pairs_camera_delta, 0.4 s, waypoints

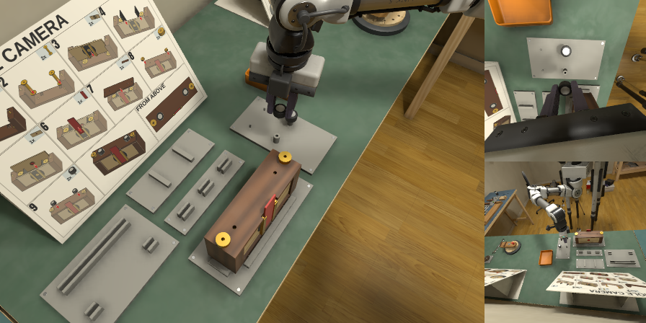R 70 -97 688, -1 53 85, 94 29 -17, 23. Camera 636, 1 -53 -85

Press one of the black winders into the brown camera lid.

position x=-10 y=+3 z=-46 rotation rx=-0.1 ry=+0.1 rz=+0.0 grip=-23
